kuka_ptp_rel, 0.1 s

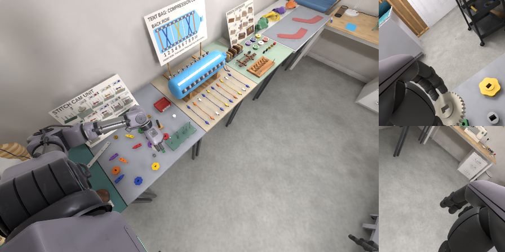R joints -8 58 125 40 -69 32, 455 -425 311, 0 0 -100, 100 0 0, 96, tips 15 -12 123, 26 105 124, 5 106 125, -16 106 122, -40 102 103. L joints -24 56 112 88 -72 -82, 272 381 131, -1 0 -100, 3 100 0, 49, tips 15 -14 125, 23 -78 125, 5 -77 125, -12 -43 56, -28 -40 51. Torso joints 785. Base. Head 45 62. Camera 205 46 899, 33 33 -88, 71 -71 0

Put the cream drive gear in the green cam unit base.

R: PTP_REL {A1 -0.08, A2 0.06, A3 0.03, A4 0.00, A5 0.05, A6 0.06}
L: PTP_REL {A1 2.69, A2 -1.60, A3 -0.24, A4 -1.01, A5 -2.49, A6 1.60}
L: GRIP(34.0)
